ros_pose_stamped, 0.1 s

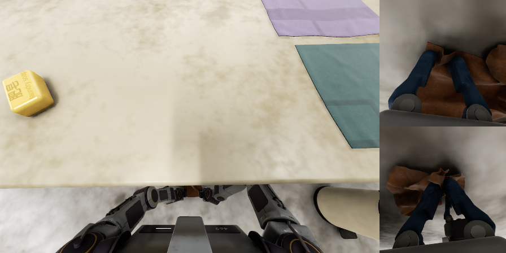R 110 -85 95, 0 24 -97, -100 -1 0, 3. L 103 45 17, 0 -28 -96, 100 1 0, 17. Base. Head 0 69. Camera 216 0 1036, 36 0 -93, 0 -100 0
right_pose: {position: {x: 0.1098, y: -0.0852, z: 0.0945}, orientation: {x: -0.706, y: 0.698, z: 0.086, w: 0.086}}
right_gripper: {position: 0.0028}
left_pose: {position: {x: 0.1026, y: 0.0448, z: 0.0167}, orientation: {x: 0.696, y: 0.704, z: -0.098, w: 0.099}}
left_gripper: {position: 0.0173}
base: {forward: 0.0000, left: 0.0000, turn_left: 0.000}
head: {pan: 0.002, tilt: 1.200}

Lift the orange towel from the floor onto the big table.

right_pose: {position: {x: 0.1096, y: -0.0853, z: 0.0946}, orientation: {x: -0.706, y: 0.698, z: 0.086, w: 0.086}}
right_gripper: {position: 0.0057}
left_pose: {position: {x: 0.1017, y: 0.0447, z: 0.0157}, orientation: {x: 0.696, y: 0.704, z: -0.097, w: 0.099}}
left_gripper: {position: 0.0083}
